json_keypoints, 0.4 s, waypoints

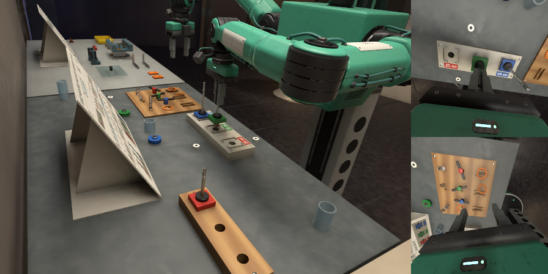R 403 -421 185, 0 0 -100, -96 -28 0, 60. L 426 -62 124, 0 0 -100, 0 -100 0, 7. Base. Camera 888 658 453, -45 -76 -48, -88 47 7
{"right": {"points": [403.1, -421.4, 305.2, 441.8, -409.8, 185.3, 365.0, -432.5, 185.1]}, "left": {"points": [425.8, -61.7, 243.9, 425.7, -75.2, 123.9, 425.7, -48.2, 123.9]}, "base": [0.0, 0.0, 0.000]}

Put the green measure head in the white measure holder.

{"right": {"points": [403.0, -421.4, 305.2, 441.7, -409.8, 185.3, 364.9, -432.5, 185.1]}, "left": {"points": [425.2, -61.7, 240.4, 425.3, -71.9, 120.4, 425.3, -51.7, 120.3]}, "base": [0.1, 0.0, 0.000]}
